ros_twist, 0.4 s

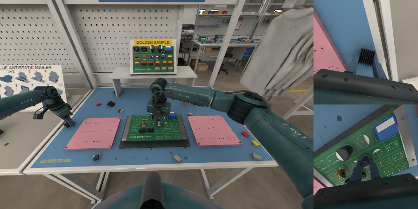R 499 -26 57, 1 -1 -100, -28 -96 0, 20. L 542 496 11, 0 0 -100, 51 86 0, 36. Base. Camera 115 -3 481, 78 -2 -63, -3 -100 0

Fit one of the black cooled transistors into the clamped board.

right_twist: {linear: {x: 0.000, y: 0.000, z: -0.001}, angular: {x: 0.00, y: 0.00, z: 0.00}}
right_gripper: {position: 0.034}
left_twist: {linear: {x: 0.000, y: -0.001, z: 0.017}, angular: {x: 0.00, y: 0.00, z: 0.00}}
left_gripper: {position: 0.000}
cmd_vel: {linear: {x: 0.000, y: 0.000}, angular: {z: 0.000}}
